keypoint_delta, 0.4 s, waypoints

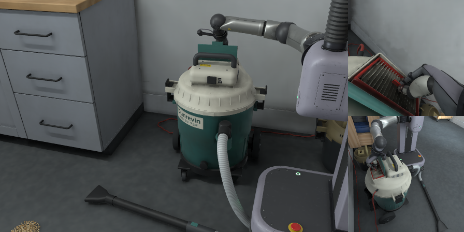R 193 659 1595, -5 99 -15, 39 16 91, 0, tips 13 33 104, 18 43 106, 3 47 104, -11 40 102. Camera 1240, -2 52 85, 100 4 0

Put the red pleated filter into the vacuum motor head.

R501512506496495484496498484t505522490i498481490m500496498
